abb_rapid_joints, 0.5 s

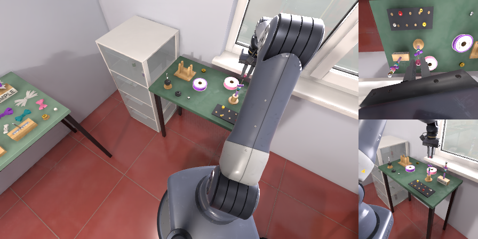R joints 26 49 58 0 73 -2, 575 -247 207, 0 0 -100, 40 92 0, 15. Torso joints 463. Base. Camera 10 145 755, 53 -6 -85, -11 -99 0
MoveAbsJ [25.7,49.4,57.7,0.1,72.7,-2.1], vmax, fine, tool0;
g_MoveTo 14.7;
Set_torso [463.4];
Set_base [0.0,0.0,0.0];

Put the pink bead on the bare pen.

MoveAbsJ [25.7,49.9,58.2,0.1,71.6,-2.1], vmax, fine, tool0;
g_MoveTo 8.1;
Set_base [-0.1,0.0,0.0];
